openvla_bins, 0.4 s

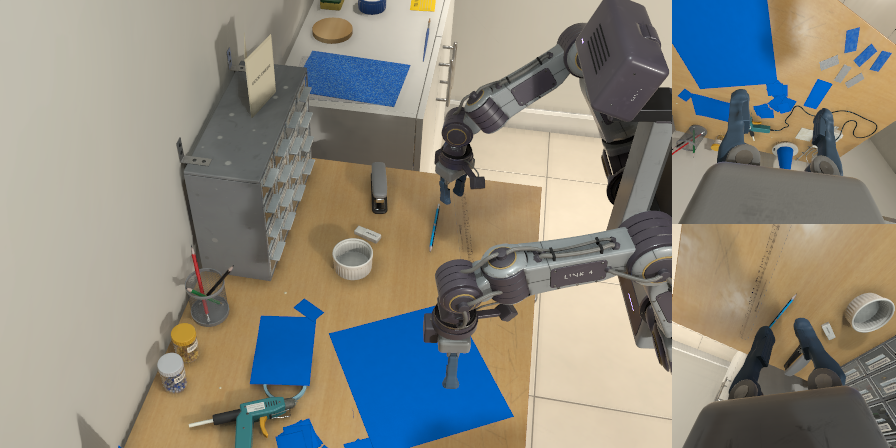R 247 -65 1768, 2 71 70, -76 46 -45, 23. L 181 215 1326, 2 71 71, -4 71 -70, 72. Base. Camera 1400, -2 -71 -71

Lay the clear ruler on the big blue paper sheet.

141 133 171 129 167 166 37 128 128 128 128 128 128 255 128 128 128
